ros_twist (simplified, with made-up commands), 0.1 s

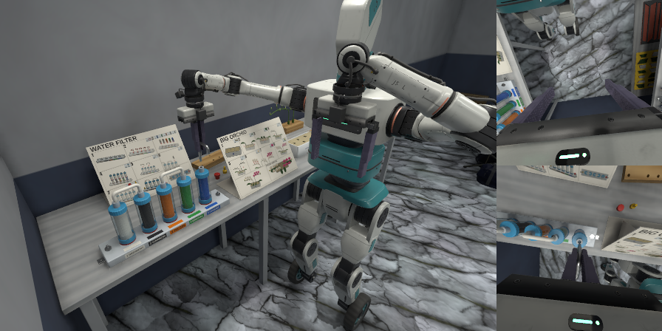R 512 -353 1093, 1 0 -100, -100 -2 -1, 11. L 406 170 1186, 0 0 -100, 0 100 0, 128. Base. Camera 982 476 1516, -57 -66 -48, -75 66 -2

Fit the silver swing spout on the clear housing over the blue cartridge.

right_twist: {linear: {x: 0.004, y: -0.004, z: -0.031}, angular: {x: 0.03, y: 0.03, z: -0.04}}
right_gripper: {position: 0.008}
left_twist: {linear: {x: 0.000, y: 0.000, z: 0.000}, angular: {x: 0.00, y: 0.00, z: 0.00}}
left_gripper: {position: 0.128}
cmd_vel: {linear: {x: 0.000, y: 0.000}, angular: {z: 0.00}}
